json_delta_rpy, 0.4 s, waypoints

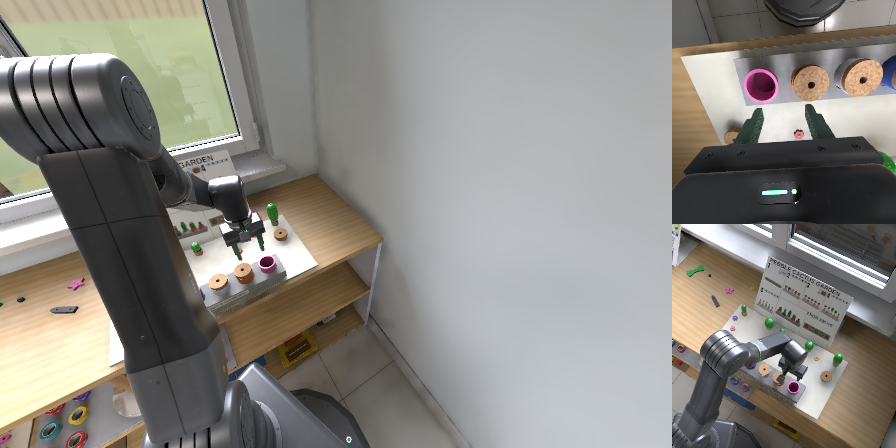R 391 -325 107, 0 0 -100, 38 93 0, 60. Base. Camera -121 -68 701, 43 -59 -69, -81 -59 0

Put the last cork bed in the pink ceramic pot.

{"arm": {"position": {"x": 41.9, "y": -152.0, "z": -38.8}, "rotation": {"roll": 0.1, "pitch": 0.0, "yaw": 0.0}, "grip": 0.60}}
